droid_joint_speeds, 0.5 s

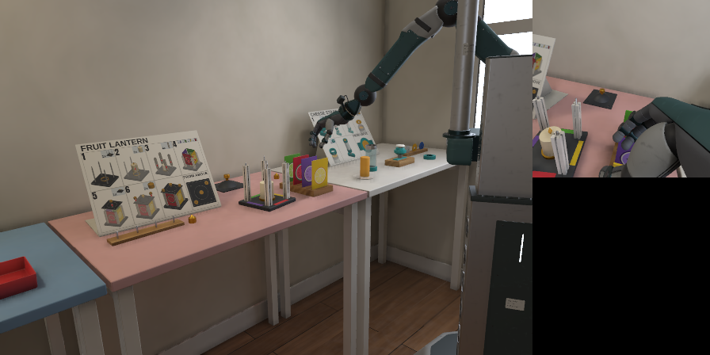R joints -90 33 108 -8 46, 21 633 202, -44 30 -85, 57 82 0, 35, tips 15 22 124, 22 72 126, 4 72 125. Torso joints 691. Base. Camera -1368 220 437, 89 40 -24, 40 -92 -4

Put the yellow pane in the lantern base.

[0.00, 0.00, 0.00, 0.00, 0.00, 0.64, 0.000, 0.000, 0.000, 0.000, 0.000, 0.000, 0.000, 0.000, 0.000, 0.000, 0.233, 0.014, 0.260]
